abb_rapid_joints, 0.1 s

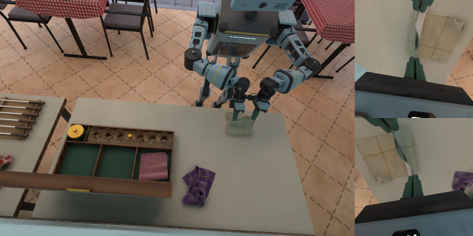R joints 117 16 -87 79 67 -77 -27, 651 -42 108, 40 7 -91, 91 0 40, 2. L joints 116 22 -86 86 67 -79 -26, 635 72 108, 40 -7 -91, -91 0 -40, 2. Torso joints 372. Base. Camera 1213 -401 1022, -50 3 -86, -6 100 6
T_ROB_R: MoveAbsJ [116.6,16.2,-86.6,78.6,67.5,-77.2,-26.9], vmax, fine, tool0;
T_ROB_R: g_MoveTo 2.1;
T_ROB_L: MoveAbsJ [115.9,22.0,-85.7,86.1,66.7,-78.8,-25.5], vmax, fine, tool0;
T_ROB_L: g_MoveTo 2.5;
Set_torso [372.4];
Set_base [0.0,0.0,0.0];

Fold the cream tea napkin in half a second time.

T_ROB_R: MoveAbsJ [115.5,17.3,-87.1,82.2,66.1,-77.3,-24.3], vmax, fine, tool0;
T_ROB_R: g_MoveTo 0.0;
T_ROB_L: MoveAbsJ [114.8,23.3,-86.1,89.8,65.4,-78.9,-23.0], vmax, fine, tool0;
T_ROB_L: g_MoveTo 5.7;
